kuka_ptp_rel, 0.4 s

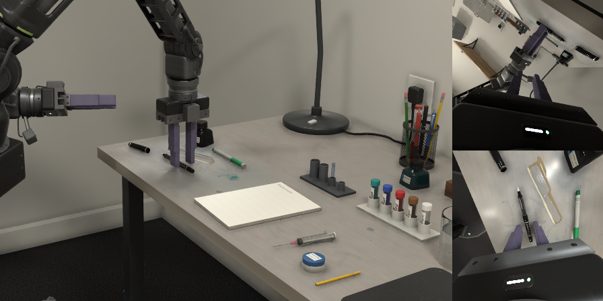R joints 47 19 8 111 -28 41 112, 378 -485 761, 0 0 -100, 74 -67 0, 29. L joints -53 62 -5 124 162 78 -160, 349 -328 890, 35 -94 0, 85 32 -42, 28. Torso joints 480. Camera -1156 -909 1348, 92 19 -33, 22 -98 3

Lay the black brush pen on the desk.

R: PTP_REL {A1 -1.16, A2 -8.44, A3 1.31, A4 -1.49, A5 4.77, A6 9.65, A7 -3.59}
L: PTP_REL {A1 0.00, A2 0.01, A3 0.00, A4 -0.06, A5 0.00, A6 -0.07, A7 0.03}
